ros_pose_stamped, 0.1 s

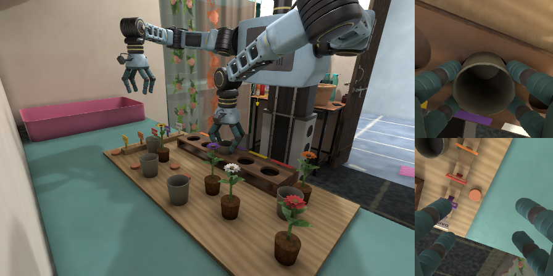R 432 -370 240, 0 0 -100, 41 -91 0, 57, tips 19 -37 131, 19 37 131, -19 37 131, -19 -37 131. L 317 -4 83, 0 0 -100, 33 -94 0, 39, tips 19 27 130, 19 -28 131, -19 -28 131, -19 28 131. Base. Camera 823 445 368, -64 -68 -36, -73 68 0
right_pose: {position: {x: 0.4319, y: -0.3702, z: 0.2405}, orientation: {x: 0.978, y: 0.209, z: -0.001, w: 0.000}}
right_gripper: {position: 0.0573}
right_thumb: {thumb_x: 0.0186, thumb_y: -0.0367, thumb_z: 0.1310}
right_index: {index_x: 0.0186, index_y: 0.0368, index_z: 0.1310}
right_middle: {middle_x: -0.0186, middle_y: 0.0368, middle_z: 0.1310}
right_ring: {ring_x: -0.0186, ring_y: -0.0368, ring_z: 0.1310}
left_pose: {position: {x: 0.3175, y: -0.0045, z: 0.0826}, orientation: {x: -0.986, y: -0.169, z: 0.000, w: 0.001}}
left_gripper: {position: 0.0389}
left_thumb: {thumb_x: 0.0188, thumb_y: 0.0272, thumb_z: 0.1304}
left_index: {index_x: 0.0186, index_y: -0.0279, index_z: 0.1306}
left_middle: {middle_x: -0.0186, middle_y: -0.0277, middle_z: 0.1307}
left_ring: {ring_x: -0.0186, ring_y: 0.0281, ring_z: 0.1309}
base: {forward: 0.0000, left: 0.0000, turn_left: 0.000}

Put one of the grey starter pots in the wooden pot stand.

right_pose: {position: {x: 0.4320, y: -0.3703, z: 0.2405}, orientation: {x: 0.978, y: 0.209, z: -0.001, w: 0.000}}
right_gripper: {position: 0.0572}
right_thumb: {thumb_x: 0.0186, thumb_y: -0.0367, thumb_z: 0.1307}
right_index: {index_x: 0.0186, index_y: 0.0368, index_z: 0.1317}
right_middle: {middle_x: -0.0186, middle_y: 0.0369, middle_z: 0.1317}
right_ring: {ring_x: -0.0186, ring_y: -0.0368, ring_z: 0.1317}
left_pose: {position: {x: 0.3177, y: -0.0046, z: 0.0829}, orientation: {x: -0.986, y: -0.169, z: -0.001, w: 0.000}}
left_gripper: {position: 0.0410}
left_thumb: {thumb_x: 0.0188, thumb_y: 0.0294, thumb_z: 0.1305}
left_index: {index_x: 0.0186, index_y: -0.0300, index_z: 0.1306}
left_middle: {middle_x: -0.0186, middle_y: -0.0298, middle_z: 0.1307}
left_ring: {ring_x: -0.0186, ring_y: 0.0303, ring_z: 0.1310}
base: {forward: -0.0001, left: 0.0001, turn_left: 0.000}
